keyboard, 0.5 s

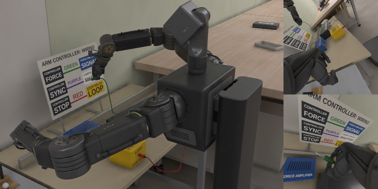R -223 603 1604, -8 97 -24, -44 19 88, 4, tips 15 27 90, 15 48 91, 6 38 52, -9 36 47, -18 35 43. L -333 735 1099, 0 100 0, -34 0 -94, 15, tips 14 -20 90, 14 -58 91, 5 -37 62, -8 -34 55, -18 -33 50. Base. Camera 1736, 0 39 92, 100 1 0

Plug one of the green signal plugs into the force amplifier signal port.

R> d1 w1 x4 L> d1 r1 w1 x1 B 0 19 0.0
